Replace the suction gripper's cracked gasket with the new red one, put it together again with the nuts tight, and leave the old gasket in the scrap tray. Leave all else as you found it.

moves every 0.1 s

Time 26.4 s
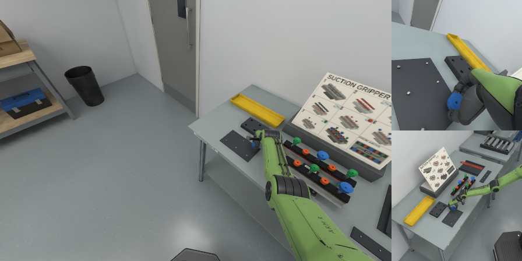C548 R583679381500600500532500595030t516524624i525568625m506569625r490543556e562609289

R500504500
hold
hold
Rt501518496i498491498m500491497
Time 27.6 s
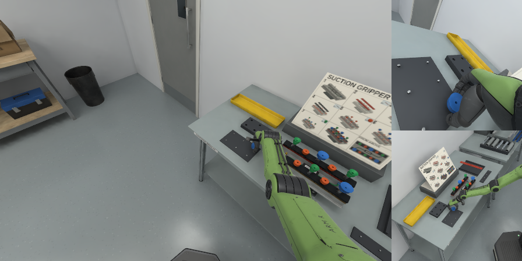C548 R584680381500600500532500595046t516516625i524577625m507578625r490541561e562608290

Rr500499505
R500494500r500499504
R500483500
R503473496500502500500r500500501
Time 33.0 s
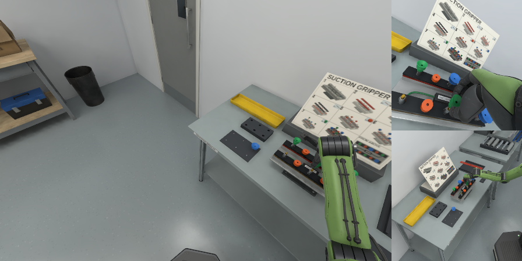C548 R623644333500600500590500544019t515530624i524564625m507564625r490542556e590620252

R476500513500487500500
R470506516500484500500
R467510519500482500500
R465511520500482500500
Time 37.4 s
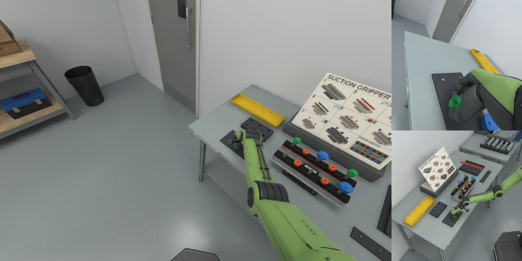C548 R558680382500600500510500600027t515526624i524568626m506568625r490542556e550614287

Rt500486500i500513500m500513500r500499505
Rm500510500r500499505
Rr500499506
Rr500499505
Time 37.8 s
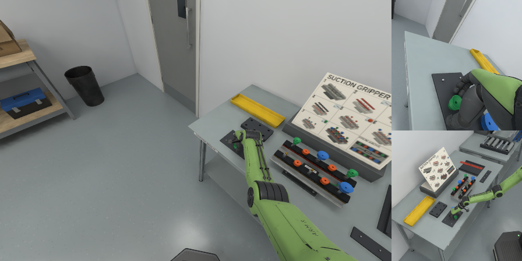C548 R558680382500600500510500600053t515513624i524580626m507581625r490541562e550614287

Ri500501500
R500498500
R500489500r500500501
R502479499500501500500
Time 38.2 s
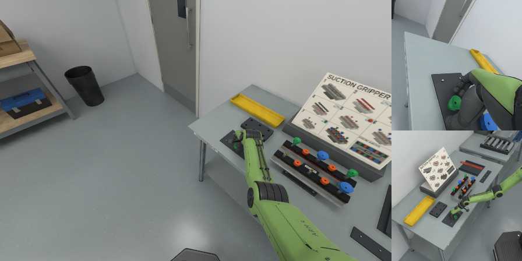C548 R558678382500600500510500600054t515512624i524581626m507581625r490540566e550614287

R508473496500503500500
R518474493500505500500
R530477488499508500500
R540479485499512500500
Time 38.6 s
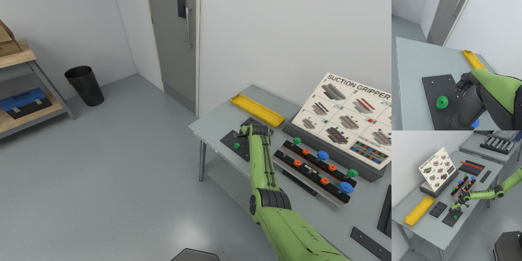C548 R565668379500600500516500599054t515512624i524581626m507581625r490540566e553618283

R546479482500514500500
R548479481500515500500
R548479480500516500500
R548479479500517500500
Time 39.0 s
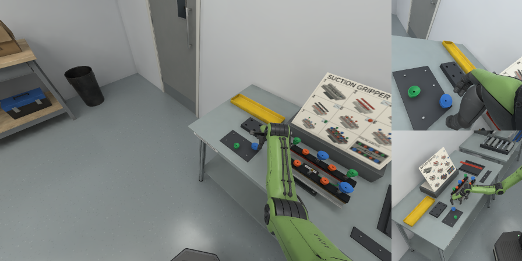C548 R584659372500600501537500593054t515512624i524581626m507581625r490540566e562620277

R546483472499517500500
R542486466499517500500
R539488461500518500500
R537488460500518500500
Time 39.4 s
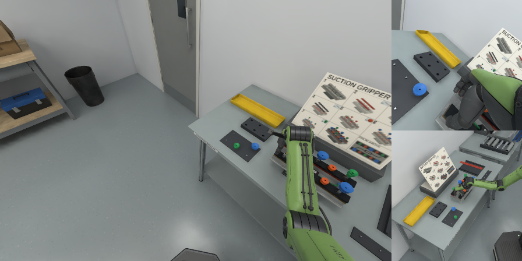C548 R601653359500600501559500581054t515512624i524581626m507581625r490540566e573622268

R535490462499518500500
R533491465499518500500
R531491466499519500500
R530491468500519500500
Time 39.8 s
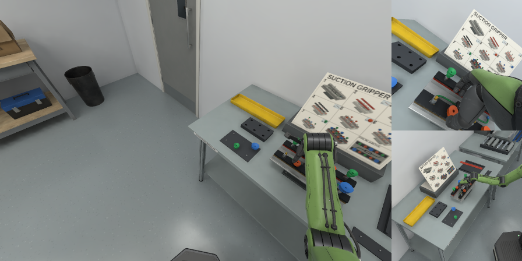C548 R615649344500600500578500563054t515512624i524581626m507581625r490540566e583622258

R528491470500519500500
R526492471499518500500
R524493473499518500500
R523493475500519500500
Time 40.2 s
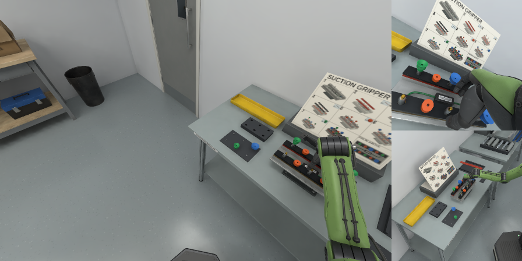C548 R625646332500600500592500540054t515512624i524581626m507581625r490540566e591620252

R522494476500519500500
R521493477499519500500
R520494478499518500500
R519494480500518500500
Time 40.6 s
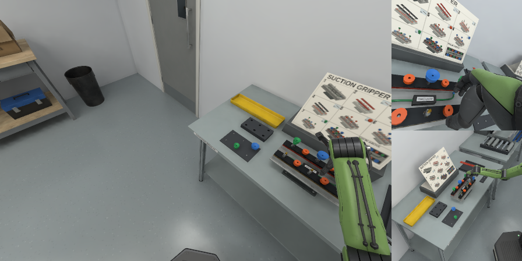C548 R634643323500600500599500514054t515512624i524581626m507581625r490540566e596617249

R518495480500519500500
R517495481500519500500
R516496482500518500500
R515500483499517500500
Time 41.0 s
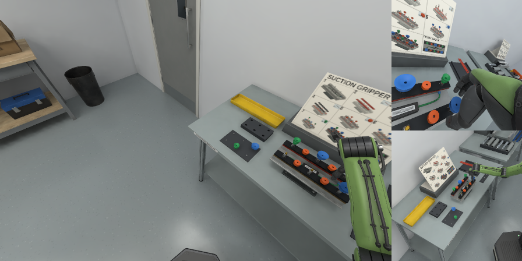C548 R641641315500600501599500487054t515512624i524581626m507581625r490540566e600614248

R511510486499512500500
R507520490
R503523495500499500500
R501520498500496500500
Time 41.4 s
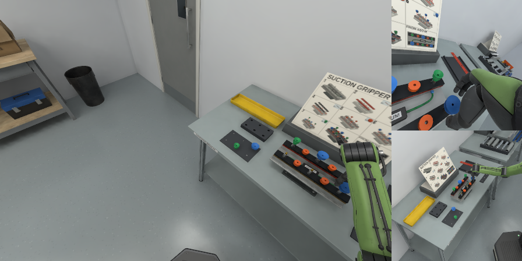C548 R644648311500600500597500477054t515512624i524581626m507581625r490540566e600614246

R500512500
R500505500
hold
hold
Rt500505500i500496500m500496500
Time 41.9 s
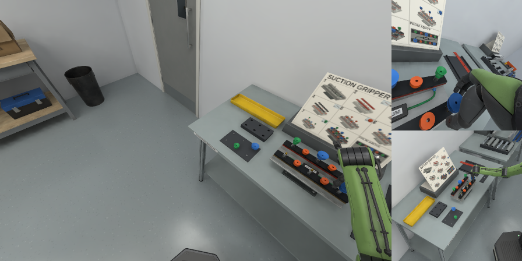C548 R645651311500600500598500480054t515512624i524581626m507581625r490540566e600615245

Ri500495500m500495500
Rt500505500i500495500m500495500
Rt500504500i500494500m500495500
Rt500504500i500494500m500495500
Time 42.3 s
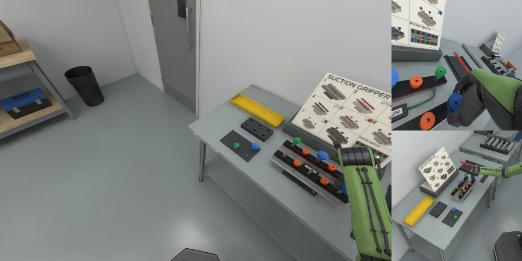C548 R644651311500600500598500480041t515518624i524574626m506574625r490540566e600615245

Rt500504500i500494500m500495500
Rt500504500i500494500m500495500
Rt500504500i500499500m500499500
Rt500501500
Rt501512498i499492498m500493498r500500499
Rt502525493i498485496m499486495r500500497
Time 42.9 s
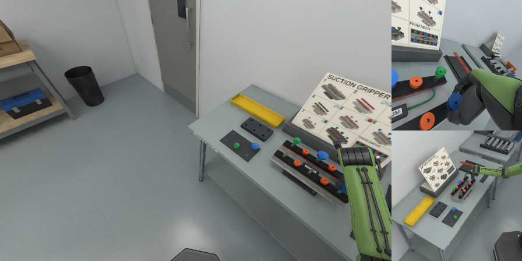C548 R645651311500600500598500480032t515523624i524570626m507571626r490540566e600615245

Rt503534488i497480494m499481493
Rm499483493r500500497
Rt503534487i498480494m500482493r500500497
hold
Rr500500497
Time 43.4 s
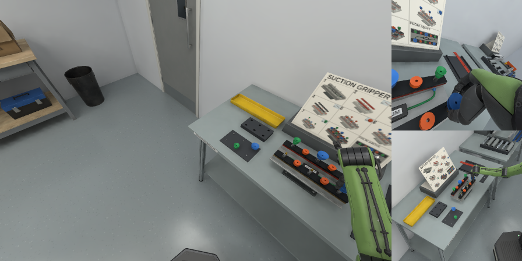C548 R644651311500600500598500480030t515524624i525569625m507569625r490540561e600615245

hold
Rr500501497
R499495501500501500500
R499489501500502500500
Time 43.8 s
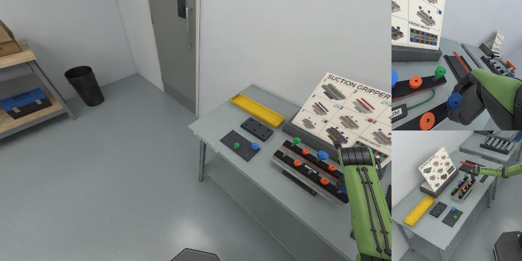C548 R644650311499600500598500479030t515524624i525568625m507570625r490541558e600615245

R499483501501503499500r500501498
R498482501500503499500
R494482504500498500500
R489484508500492500500t505534487r500502499
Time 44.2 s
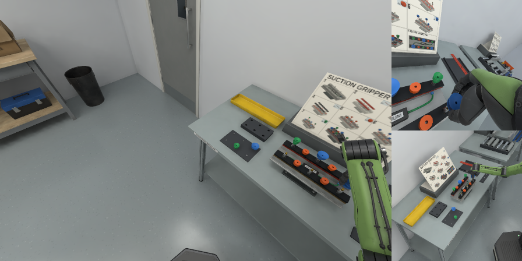C548 R643643312500600500598500479030t514524624i525568625m507570625r490542556e601613247

R484491512500487500500
R480498514500483500500
R478502515500481500500
R478504516500481500500
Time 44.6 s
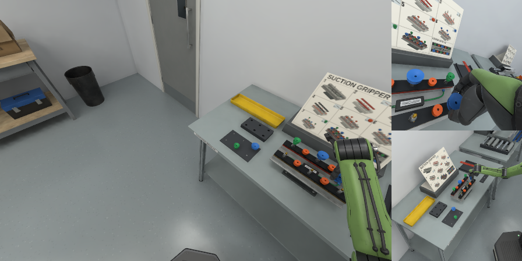C548 R635642318500600500600500503030t515524624i525568625m507569625r490544555e599615246

R478506516500482500500
R478506517500481500500
R476506518500481500500
R475506518500481500500
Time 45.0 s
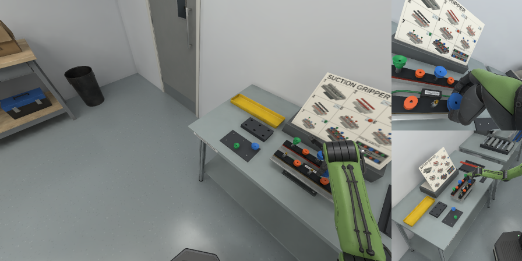C548 R626644325500600500596500529030t515524624i525568625m507569625r490544555e594619247

R474507519500482500500
R473507520500482500500
R471507521500481500500
R470508522500481500500
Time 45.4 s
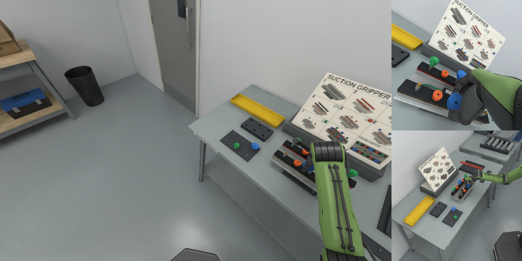C548 R615647332500600500584500554030t515524624i525568625m507569625r490544555e587623249

R469508523500481500500
R467508524500482500500t506534487
R465509525501482500500
R464509526501481500500
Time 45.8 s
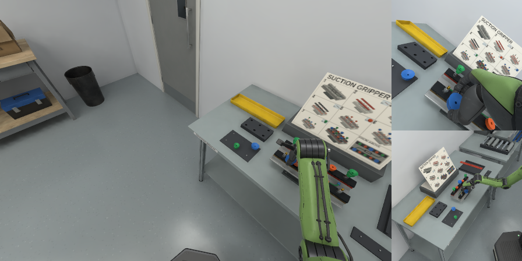C548 R602651342500600500567500574030t517523624i525568625m507569625r490544555e578627254

R462510527500481500500
R461510528500482500500
R460513530500482500500
R459518531500482500500
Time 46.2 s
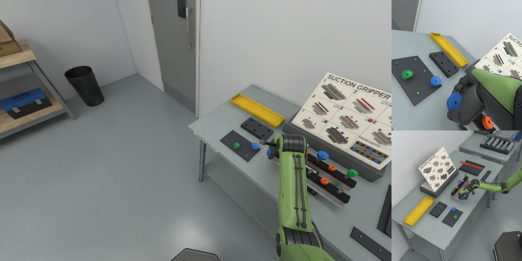C548 R586656354500600500545500589030t517523624i525568625m507569625r490544555e567628261

R462525531501484500500
R466530529501486500500
R472532525500489500500
R477530521500491500500
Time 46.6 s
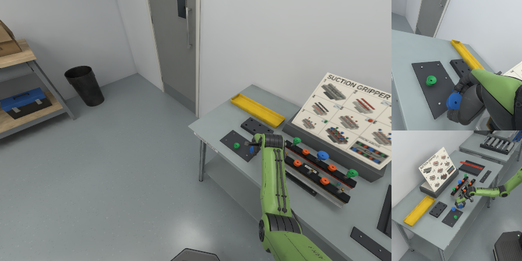C548 R573668366500600499527501596030t517523624i525568625m507569625r490544555e557626269

R485526515501494500500
R491520509501497500500
R496511503
Rt503534487
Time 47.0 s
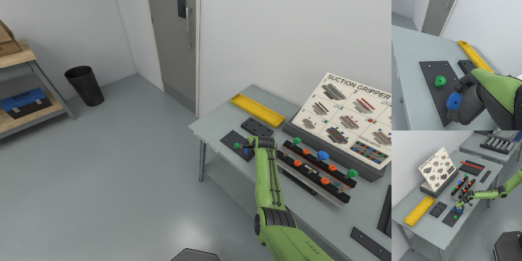C548 R570675369500600500523500597030t517523624i525568625m507569625r490544555e554625273

hold
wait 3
R500500500
R500501500
hold
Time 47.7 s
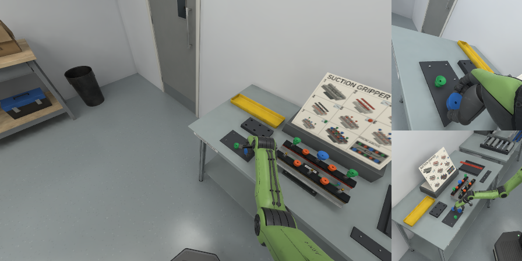C548 R570675369500600500523500597030t517523624i525568625m507569625r490544555e554625273

hold
hold
R501503501
R503507501t502534487m499483494
R502509501
